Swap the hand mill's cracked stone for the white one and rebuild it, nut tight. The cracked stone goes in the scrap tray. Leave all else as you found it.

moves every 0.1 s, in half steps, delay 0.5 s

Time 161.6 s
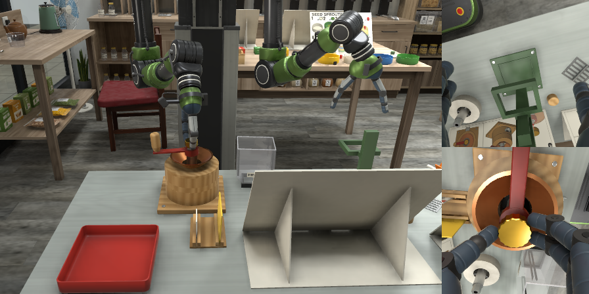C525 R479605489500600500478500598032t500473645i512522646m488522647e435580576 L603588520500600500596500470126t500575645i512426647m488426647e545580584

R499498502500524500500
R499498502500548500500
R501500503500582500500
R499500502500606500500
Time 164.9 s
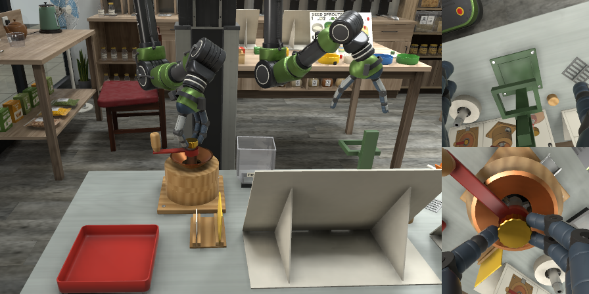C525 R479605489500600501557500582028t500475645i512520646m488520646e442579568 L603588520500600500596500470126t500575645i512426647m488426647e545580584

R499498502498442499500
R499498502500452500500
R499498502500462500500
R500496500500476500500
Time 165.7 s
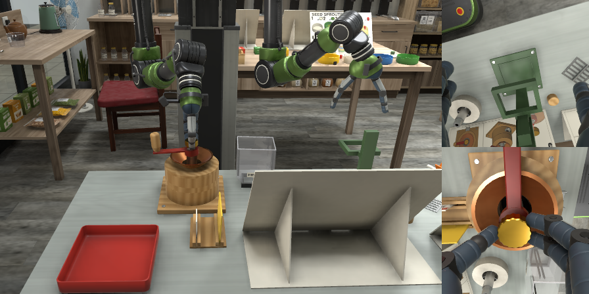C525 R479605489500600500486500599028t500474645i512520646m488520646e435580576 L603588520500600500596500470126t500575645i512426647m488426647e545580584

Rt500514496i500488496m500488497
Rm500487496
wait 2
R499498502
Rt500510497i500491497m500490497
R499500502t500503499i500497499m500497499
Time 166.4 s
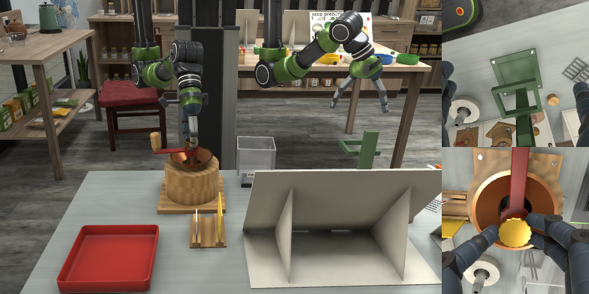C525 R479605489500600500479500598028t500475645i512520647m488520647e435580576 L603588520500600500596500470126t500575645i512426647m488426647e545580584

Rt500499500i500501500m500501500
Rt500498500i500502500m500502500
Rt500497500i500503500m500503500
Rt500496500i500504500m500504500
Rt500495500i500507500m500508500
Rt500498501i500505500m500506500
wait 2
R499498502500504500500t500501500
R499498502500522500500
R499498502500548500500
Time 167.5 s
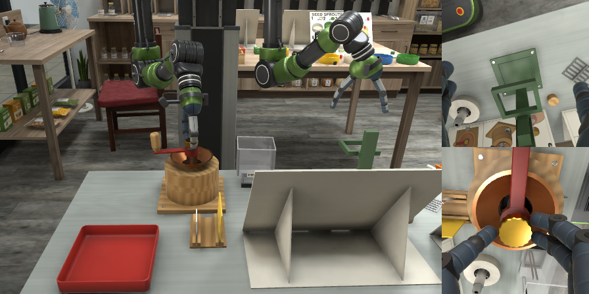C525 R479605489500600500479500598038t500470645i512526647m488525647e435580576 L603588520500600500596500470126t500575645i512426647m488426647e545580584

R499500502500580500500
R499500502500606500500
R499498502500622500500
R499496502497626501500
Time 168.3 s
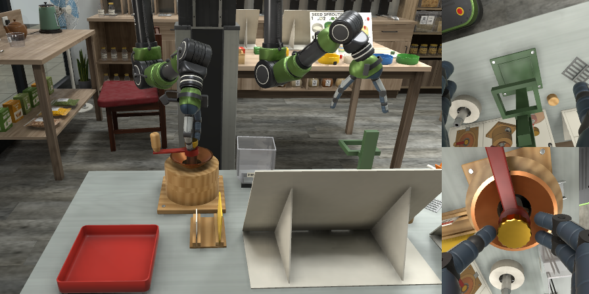C525 R479605489500600501518499598042t500470646i512529647m488529647e437580573 L603588520500600500596500470126t500575645i512426647m488426647e545580584

hold
R499498502500502500500
R498500503
Rt500505500i500495500m500495500
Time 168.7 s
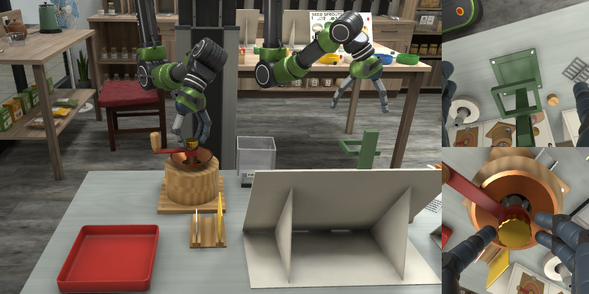C525 R479605489501600499575500566042t500470646i512529647m488529647e443578566 L603588520500600500596500470126t500575645i512426647m488426647e545580584

Rm500494500
Rt500506500i500494500
Rt500501500i500494500m500494500
Ri500494500m500494500
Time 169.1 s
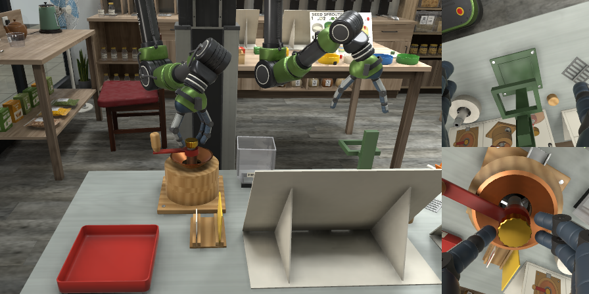C525 R479604489500600500582500557042t500470646i512529647m488529647e445578564 L603588520500600500596500470126t500575645i512426647m488426647e545580584

R499498502i500494500m500494500
R499498502500498500500i500498500m500499500
R497498501500488500500t500508498i500496498m500495498
R497500501500476500500t500514496i500492497m500491497
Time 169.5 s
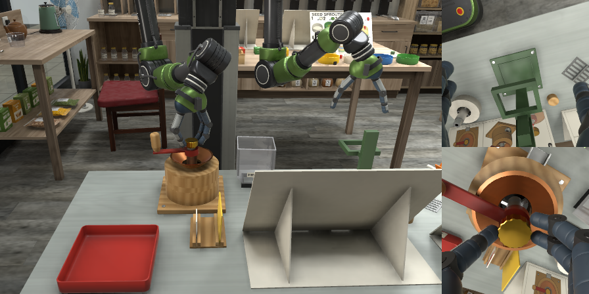C525 R479605489500600500582500557033t500474646i512524647m488524647e445578564 L603588520500600500596500470126t500575645i512426647m488426647e545580584

R497500501500460500500t500518494i500488496m500488496
R499500502500446500500i500488496m500488496
R499498502498436499500m500487496
R499498502498432499500t500515495
R499498502498430499500i500488496
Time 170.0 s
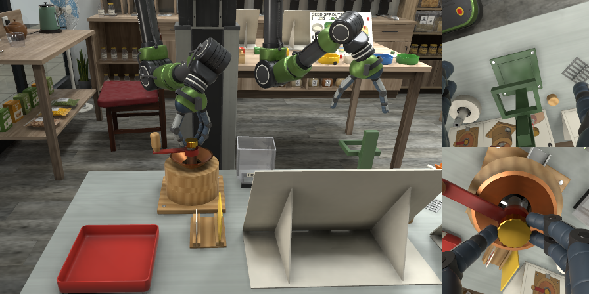C525 R479604489500600500581500559030t500474646i512520647m488521647e445578565 L604588520500600500596500470126t500575645i512426647m488426647e545580584

R499498502498430499500
R499498502498430499500
R499498502498430499500
R498498503498434499500
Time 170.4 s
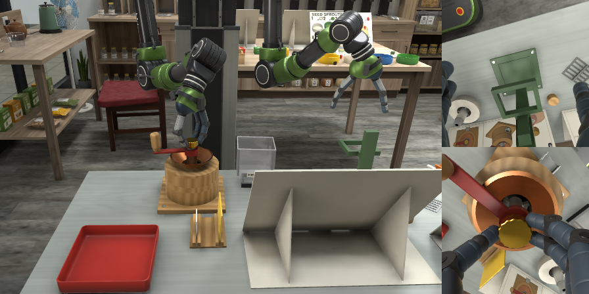C525 R479605489500600501561499579027t500476645i512520647m488520647e442579568 L603588520500600500596500470126t500575645i512426647m488426647e545580584

R498498503498442499500
R498498503498452499500
R500498504500462500500
R500496504500476500500
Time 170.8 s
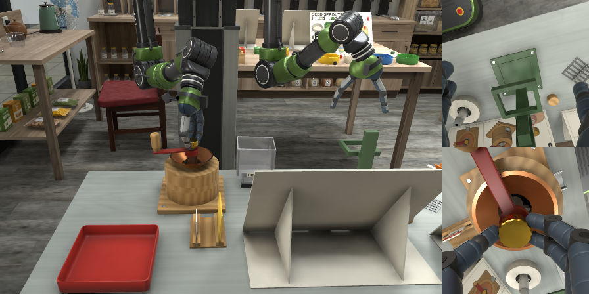C525 R479605489500600501524499597027t500476645i512520647m488520647e438579573 L603588520500600500596500470126t500575645i512426647m488426647e545580584

hold
R499494502
hold
hold
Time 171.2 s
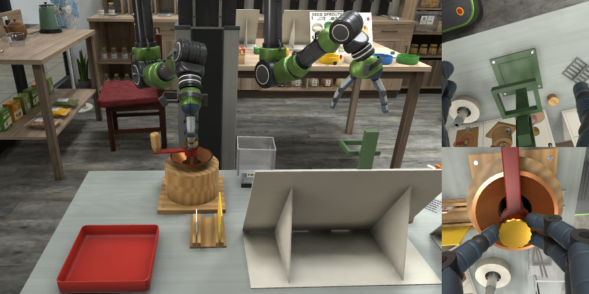C525 R479605489500600500489500599027t500476645i512520646m488520647e435580576 L603588520500600500596500470126t500575645i512426647m488426647e545580584

hold
hold
R501498503
Rt500512497i500491497m500491497
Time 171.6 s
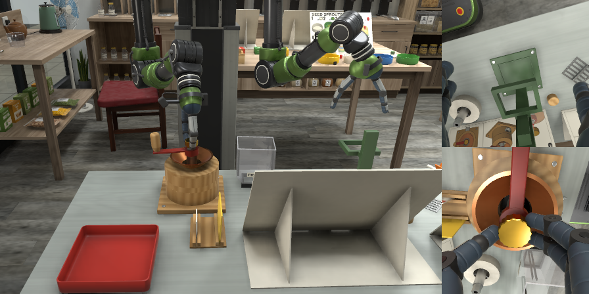C525 R479605489500600500478500598027t500476645i512519646m488520647e435580576 L603588520500600500596500470126t500575645i512426647m488426647e545580584

Rt500504499i500497499m500497499
Rt500499500i500501500m500501500
R499498502t500498500i500502500m500502500
Rt500497500i500503500m500503500
Rt500496500i500504500m500504500
Rt500494500i500508500m500508500
Rt500497500i500506500m500506500
Rt500499500
Rt500501500
R499500502500504500500
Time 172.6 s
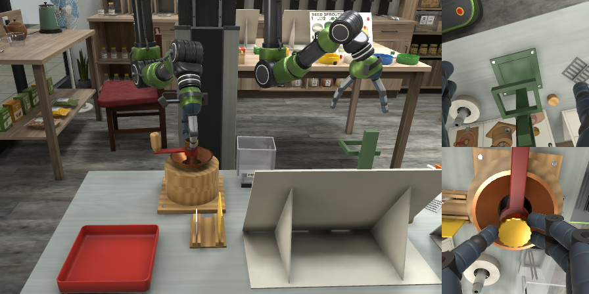C525 R479604489500600500479500598032t500473646i512522647m488522647e435580576 L603588520500600500596500470126t500575645i512426647m488426647e545580584

R499500502500522500500
R499498502500548500500
R499498502500580500500
R499498502500606500500
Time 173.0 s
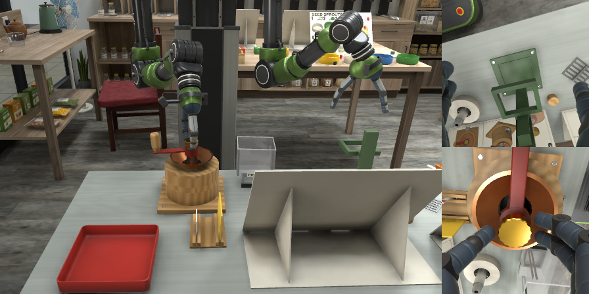C525 R479604489500600500479500598043t500469646i512528647m488529647e435580576 L603588520500600500596500470126t500575645i512426647m488426647e545580584

R499498502500622500500
R500498500499626502500
R500498500499610502500
R500498500499588502500
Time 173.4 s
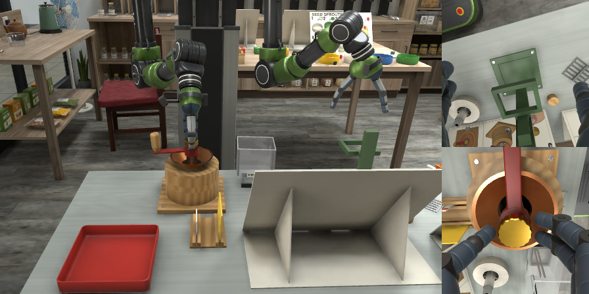C525 R479604489500600501495499600042t500469646i512529647m488529647e436580576 L603588520500600500596500470126t500575645i512426647m488426647e545580584

R499498502499554502500
hold
hold
hold
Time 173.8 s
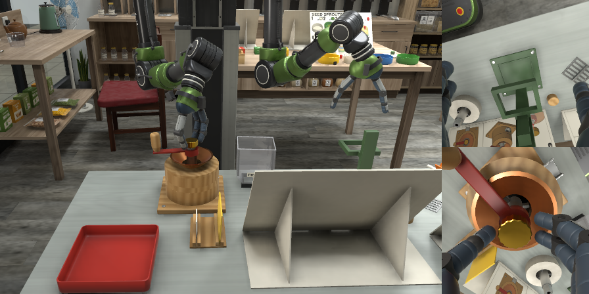C525 R479605489501600500560499580042t500469646i512529647m488529647e440579570 L603588520500600500596500470126t500575645i512426647m488426647e545580584

hold
Rt500504500i500496500m500495500
Rt500505500i500495500m500494500
Rt500505500i500495500m500494500
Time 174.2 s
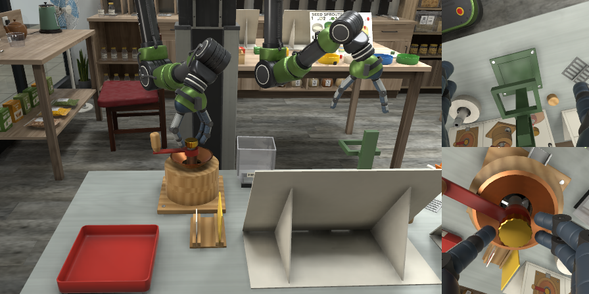C525 R479604489500600499582500558042t500469646i512529647m488529647e444578565 L603588520500600500596500470126t500575645i512426647m488426647e545580584

Rt500505500i500495500m500494500
Rt500502500i500495500m500494500
Rt500500499i500495500m500494500
Rt500499500i500495500m500499500
R499500502500490500500t500504499i500498499m500496498
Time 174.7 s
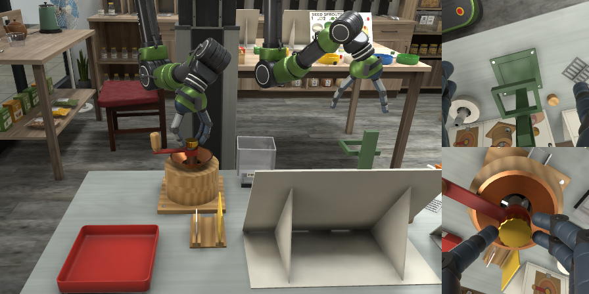C525 R479604489500600500582500558035t500473646i512525647m488525647e445578565 L603588520500600500596500470126t500575645i512426647m488426647e545580584

R498500503500476500500t500511497i500495498m500492497
R496500502500460500500t500516495i500491497m500489496
R498498503500446500500i500491497
R498498503500436500500t500515495i500490496m500488496
R498498503500432500500t500515495
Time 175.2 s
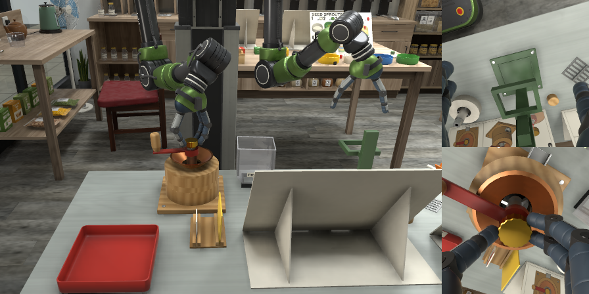C525 R479604489500600500582500558030t500473645i512521647m488521648e445578565 L603588520500600500596500470126t500575645i512426647m488426647e545580584

R498498503498430499500i500490497
R499498502498428499500
R499498502498428499500
R499498502498430499500
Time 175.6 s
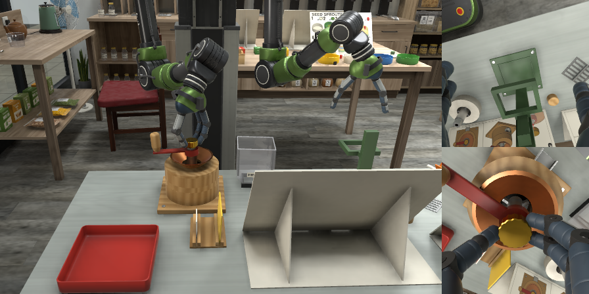C525 R479605489500600500569500572027t500476645i512520646m488520647e443578567 L603588520500600500596500470126t500575645i512426647m488426647e545580584

R499498502498434499500
R499498502498440499500
R499498502500450500500
R498498503500462500500
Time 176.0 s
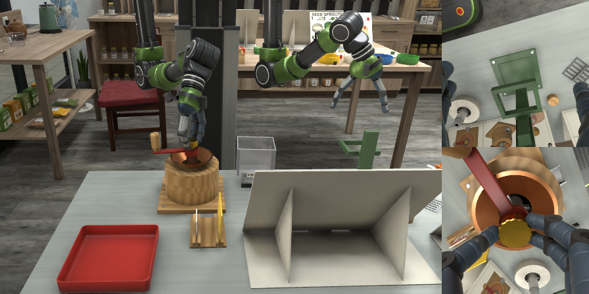C525 R479605489500600500535500594027t500476645i512520646m488519646e439579572 L603588520500600500596500470126t500575645i512426647m488426647e545580584

R498496503498476499500
R499494502
hold
hold
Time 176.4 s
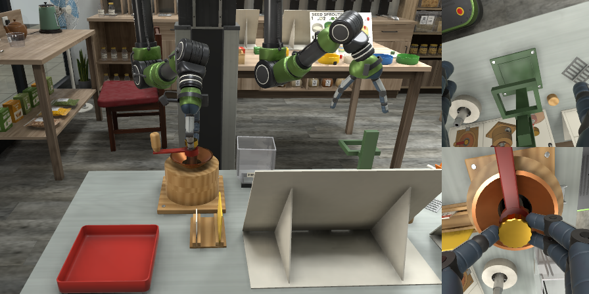C525 R479605489500600500496500600027t500476645i512520646m488519646e436580575 L603588520500600500596500470126t500575645i512426647m488426647e545580584

R499496502500500500500
hold
hold
R499498502
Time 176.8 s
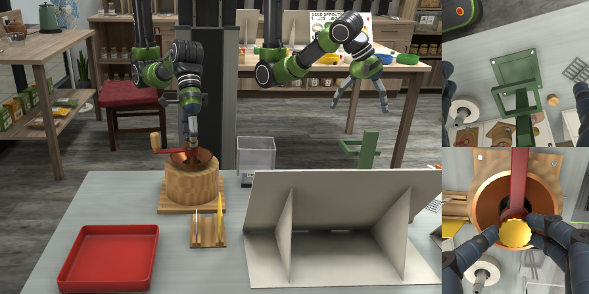C525 R479605489500600500479500598027t500476645i512520646m488519646e435580576 L603588520500600500596500470126t500575645i512426647m488426647e545580584

Rt500511497i500492498m500491498
R499500502t500504499i500497499m500497499
Rt500499500i500501500m500501500
Rt500498500i500502500m500502500
Rt500497500i500503500m500503500
Rt500496500i500504500m500504500
Rt500494500i500507500m500508500
Rt500498500m500506500
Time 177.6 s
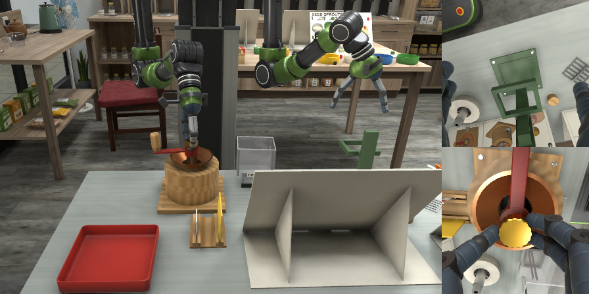C525 R479605489500600500479500598029t500475645i512521647m488521647e435580576 L603588520500600500596500470126t500575645i512426647m488426647e545580584

Rt500499500
hold
R498498503500504500500
R499498502500524500500
R499498502500548500500
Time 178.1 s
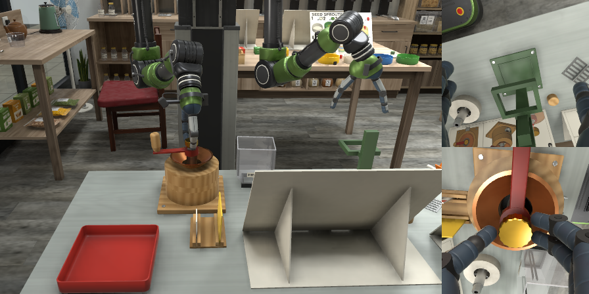C525 R479605489500600500478500598040t500470645i512526647m488527647e435580576 L603588520500600500596500470126t500575645i512426647m488426647e545580584

R499498502500580500500
R499500502500606500500
R499498502500622500500
R500498500499626502500
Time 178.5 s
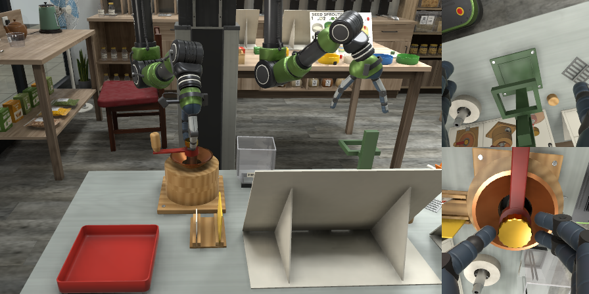C525 R479605489500600500480500598042t500470645i512529647m488529647e435580576 L603588520500600500596500470126t500575645i512426647m488426647e545580584

R500498500499610502500
R500498500499588502500
R499498502499554502500
hold
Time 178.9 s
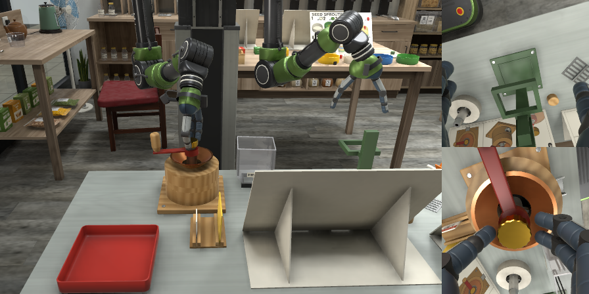C525 R479605489501600501527499596042t500470645i512529647m488529647e437580573 L603588520500600500596500470126t500575645i512426647m488426647e545580584

R499498502500508500500
hold
hold
Rt500503501i500496500m500495500
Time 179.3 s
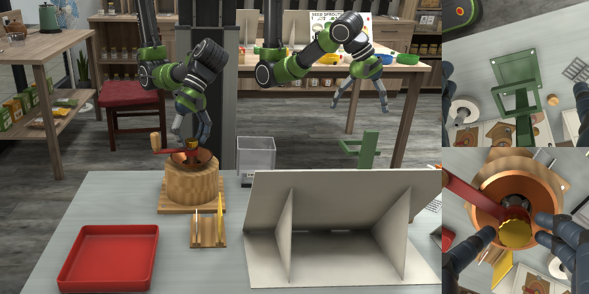C525 R479605489501600500578500563042t500470645i512529647m488529647e443578566 L603588520500600500596500470126t500575645i512426647m488426647e545580584

Rt500504501i500495500m500494500
Rt500505500i500495500
Rt500506500i500495500m500494500
Rt500506500i500495500m500494500
Rt500501500i500495500m500494500
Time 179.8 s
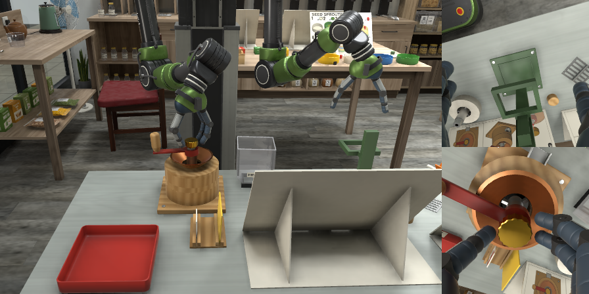C525 R479605489500600500582500557042t500470645i512529647m488529647e445578565 L603588520500600500596500470126t500575645i512426647m488426647e545580584

Ri500495500m500499500
Rt500505498i500498499m500496498
Rt500512496i500495498m500492497
Rt500517494i500491496m500489496
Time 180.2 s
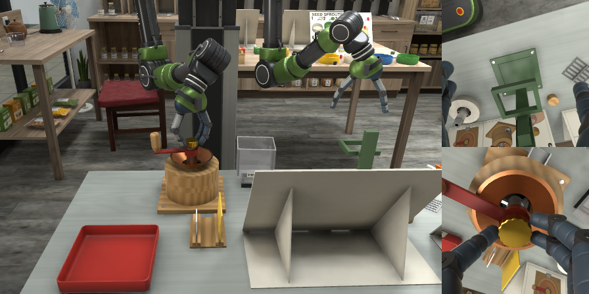C525 R479605489500600500582500557031t500475646i512523647m488522647e445578564 L603588520500600500596500470126t500575645i512426647m488426647e545580584

R498498503500498500500t500516495i500491497
R498498503500488500500
R500498504500476500500m500489496
R500496504500460500500t500516495i500490497m500488496
R500496504500446500500
R498496503500436500500
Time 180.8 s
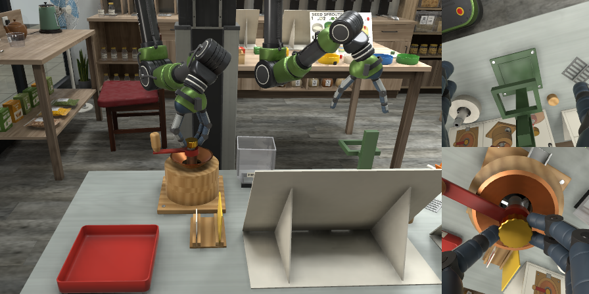C525 R479605489500600500582500558027t500476645i512520646m488520647e445578565 L603588520500600500596500470126t500575645i512426647m488426647e545580584

R498496503498432499500
R500496504498430499500
R500496504498428499500
R500498504498428499500
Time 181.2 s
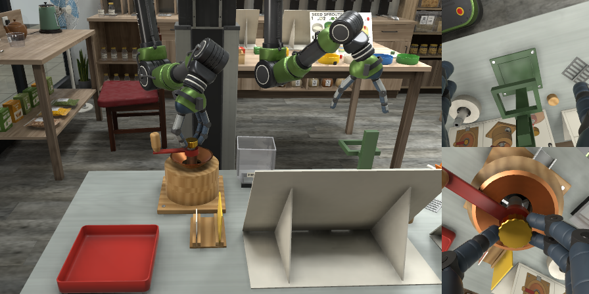C525 R479605489500600500572500569027t500476645i512520646m488520646e443578566 L603588520500600500596500470126t500575645i512426647m488426647e545580584

R501498503498428499500
R501498503498434499500
R499498502500440500500
R498498503500450500500
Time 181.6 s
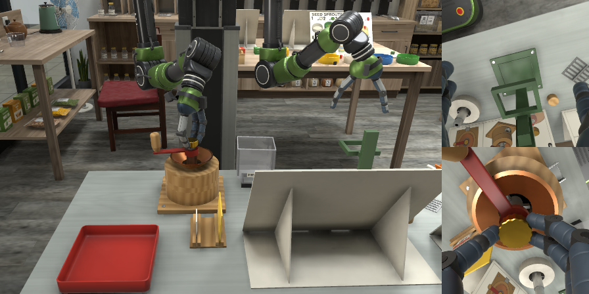C525 R479605489500600500540499592027t500476645i512520646m488520646e440579571 L603588520500600500596500470126t500575645i512426647m488426647e545580584

R498496503498460499500
R500496504498476499500
R500494504
hold
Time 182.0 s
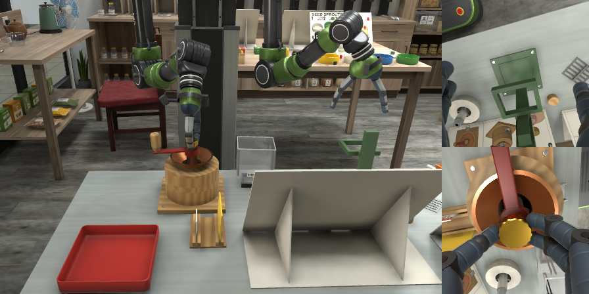C525 R479605489500600500501500600026t500476645i512520646m488520646e436580575 L603588520500600500596500470126t500575645i512426647m488426647e545580584

R500494504500498500500
hold
hold
hold
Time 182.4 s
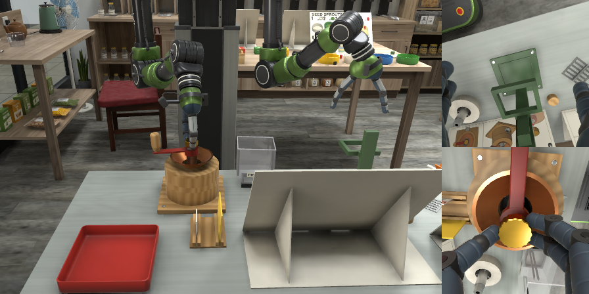C525 R479605489500600500480500598026t500476645i512520646m488520646e435580576 L603588520500600500596500470126t500575645i512426647m488426647e545580584

R498496503
R498498503t500513496i500493497m500491497
Rt500504499i500497499m500497499
Rt500499500i500501500m500501500
Rt500498500i500502500m500502500
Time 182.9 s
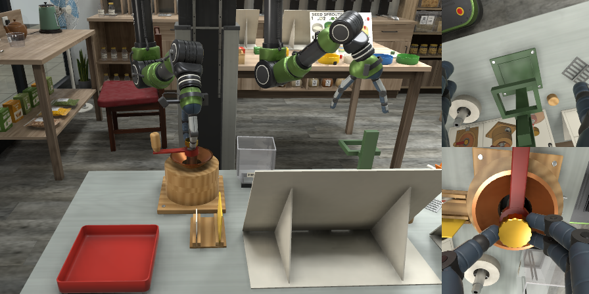C525 R479605489500600500478500598026t500476645i512520646m488519646e435580576 L603588520500600500596500470126t500575645i512426647m488426647e545580584

R499498502t500497500i500504500m500504500
Rt500497500i500505500m500505500
Rt500495500i500507500m500507500
Rt500497500m500506500
Rt500499500
hold
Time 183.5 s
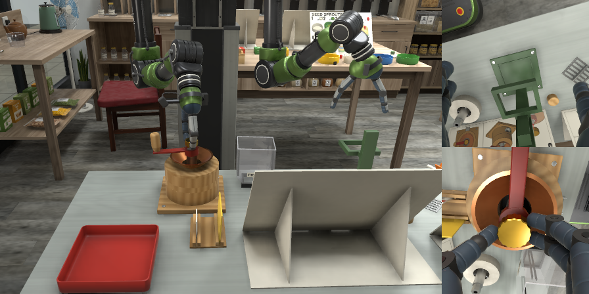C525 R479605489500600500478500598031t500473646i512521646m488521646e435580576 L603588520500600500596500470126t500575645i512426647m488426647e545580584

R499498502500504500500
R499498502500524500500
R499500502500548500500
R499500502500580500500
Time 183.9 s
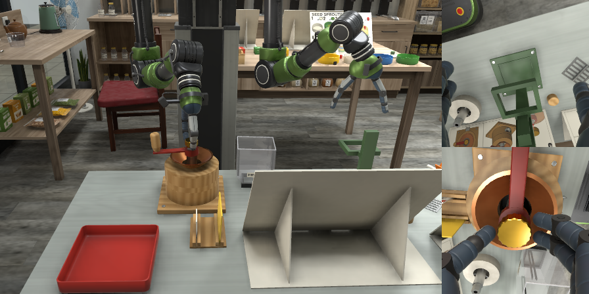C525 R479604489500600500478500598042t500469646i512528646m488528647e435580576 L603588520500600500596500470126t500575645i512426647m488426647e545580584

R499500502500606500500
R499498502500622500500
R500498500499626502500
R500496500499610502500
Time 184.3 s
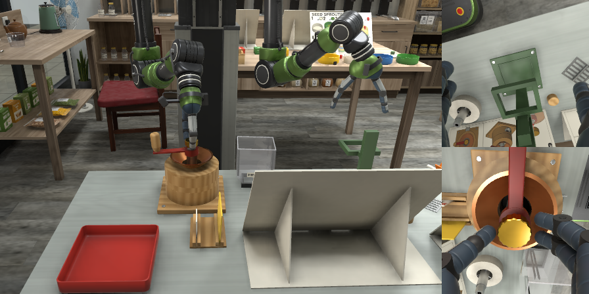C525 R479604489500600500486500599042t500470646i512529646m488529647e435580576 L603588520500600500596500470126t500575645i512426647m488426647e545580584

R500496500499588502500
R499496502499554502500
R499498502
hold
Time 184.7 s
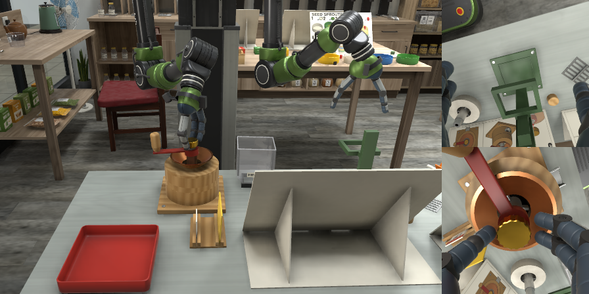C525 R479605489501600501545499590042t500470646i512529646m488529647e439579572 L603588520500600500596500470126t500575645i512426647m488426647e545580584

R499500502500502500500
hold
Rt500505500i500497501m500496500
Ri500496501m500495500
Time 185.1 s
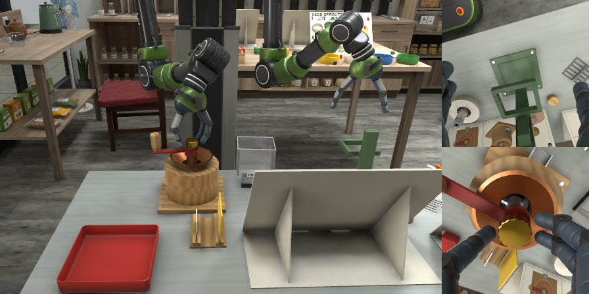C525 R479604489500600500581500559042t500470646i512529646m488529647e444578565 L603588520500600500596500470126t500575645i512426647m488426647e545580584

Rt500505500i500496500m500495500
Rt500505500i500495500m500495500
Rt500500499i500494500m500495500
Rm500495500
R499498502t500499500i500495500m500495500
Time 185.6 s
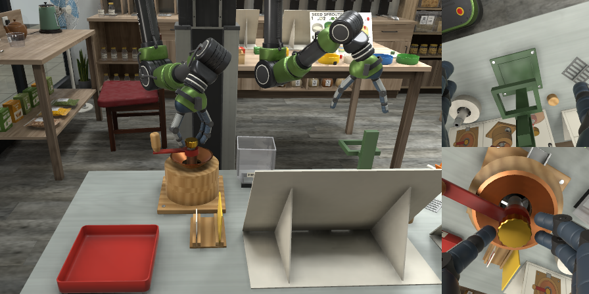C525 R479604489500600500582500557041t500470646i512529646m488528647e445578564 L603588520500600500596500470126t500575645i512426647m488426647e545580584

Rt500503499i500498499m500499499
Rt500510498i500495498m500495498
Rt500515496i500491497m500491497
R497498501500498500500t500516495i500489496m500489496
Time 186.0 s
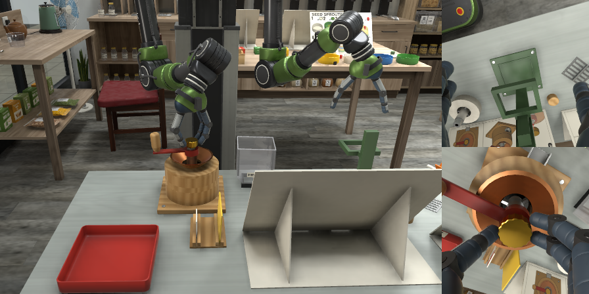C525 R479604489500600500582500557031t500474646i512523647m488522647e445578564 L603588520500600500596500470126t500575645i512426647m488426647e545580584

R499498502500488500500i500488496
R499498502500476500500m500488496
R499498502500460500500
R498498503500446500500
R500498504498438499500
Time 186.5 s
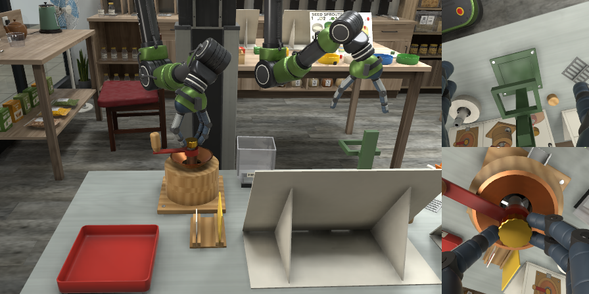C525 R479604489500600500582500557028t500476645i512521647m488520646e445578564 L603588520500600500596500470126t500575645i512426647m488426647e545580584

R500498504498432499500
R498498503498430499500
R498498503500428500500
R498498503500428500500
